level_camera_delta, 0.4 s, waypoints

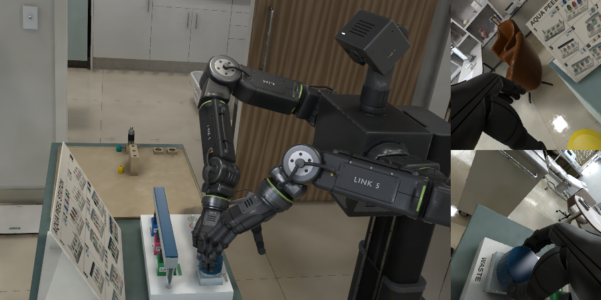R 48 744 1092, 0 100 1, -18 1 -98, 45, tips 12 11 104, 21 69 105, 6 69 105, -8 35 47, -18 35 43. L 77 547 836, 0 100 0, 98 0 22, 81, tips 13 10 103, 18 -89 104, 3 -90 105, -11 -90 102, -24 -88 86. Base. Camera 836, 4 39 92, 99 -11 0

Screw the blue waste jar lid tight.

R499501499500576501485t503516498i499491499m500493499r499501499l500500500 L501500499 B500500500
